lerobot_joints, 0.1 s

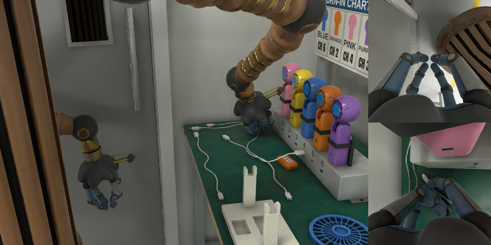R joints -2 79 -125 71 43 -45 -87, 791 167 815, 57 16 -81, -78 -22 -59, 0, tips 0 35 115, 8 -1 176, 0 -6 140, -9 -1 176. L joints -34 -54 11 127 5 -66 137, 205 281 670, 16 0 -99, 34 -94 6, 16, tips 0 18 179, 18 0 178, 0 -18 179, -17 0 178. Torso joints 423. Base. Camera -193 -755 1386, 52 76 -38, 81 -58 -4
{"right_j1.pos": -2.0, "right_j2.pos": 78.8, "right_j3.pos": -125.0, "right_j4.pos": 71.1, "right_j5.pos": 42.5, "right_j6.pos": -44.8, "right_j7.pos": -86.9, "right_grip.pos": 0, "right_thumb_x.pos": 0.0, "right_thumb_y.pos": 35.3, "right_thumb_z.pos": 114.9, "right_index_x.pos": 8.4, "right_index_y.pos": -1.0, "right_index_z.pos": 176.2, "right_middle_x.pos": 0.0, "right_middle_y.pos": -6.5, "right_middle_z.pos": 139.8, "right_ring_x.pos": -8.7, "right_ring_y.pos": -1.2, "right_ring_z.pos": 176.2, "left_j1.pos": -34.4, "left_j2.pos": -53.7, "left_j3.pos": 11.2, "left_j4.pos": 127.0, "left_j5.pos": 5.2, "left_j6.pos": -65.7, "left_j7.pos": 136.6, "left_grip.pos": 8, "left_thumb_x.pos": 0.0, "left_thumb_y.pos": 17.5, "left_thumb_z.pos": 178.5, "left_index_x.pos": 17.5, "left_index_y.pos": 0.0, "left_index_z.pos": 178.5, "left_middle_x.pos": 0.0, "left_middle_y.pos": -17.9, "left_middle_z.pos": 178.9, "left_ring_x.pos": -17.4, "left_ring_y.pos": 0.0, "left_ring_z.pos": 178.3, "t1.pos": 423.1, "forward.pos": 0.0, "left.pos": 0.0, "turn_left.pos": 0.0}

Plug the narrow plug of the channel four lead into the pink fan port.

{"right_j1.pos": -2.1, "right_j2.pos": 78.7, "right_j3.pos": -125.0, "right_j4.pos": 71.0, "right_j5.pos": 42.9, "right_j6.pos": -44.8, "right_j7.pos": -87.1, "right_grip.pos": 0, "right_thumb_x.pos": 0.0, "right_thumb_y.pos": 34.3, "right_thumb_z.pos": 119.9, "right_index_x.pos": -2.3, "right_index_y.pos": 2.7, "right_index_z.pos": 169.9, "right_middle_x.pos": 0.0, "right_middle_y.pos": -12.6, "right_middle_z.pos": 130.0, "right_ring_x.pos": 2.4, "right_ring_y.pos": 2.0, "right_ring_z.pos": 169.7, "left_j1.pos": -34.5, "left_j2.pos": -53.7, "left_j3.pos": 11.2, "left_j4.pos": 127.0, "left_j5.pos": 5.2, "left_j6.pos": -65.8, "left_j7.pos": 136.5, "left_grip.pos": 8, "left_thumb_x.pos": 0.0, "left_thumb_y.pos": 17.4, "left_thumb_z.pos": 178.5, "left_index_x.pos": 17.8, "left_index_y.pos": 0.0, "left_index_z.pos": 178.6, "left_middle_x.pos": 0.0, "left_middle_y.pos": -17.8, "left_middle_z.pos": 178.6, "left_ring_x.pos": -17.7, "left_ring_y.pos": 0.0, "left_ring_z.pos": 178.4, "t1.pos": 422.9, "forward.pos": -0.1, "left.pos": 0.0, "turn_left.pos": 0.0}
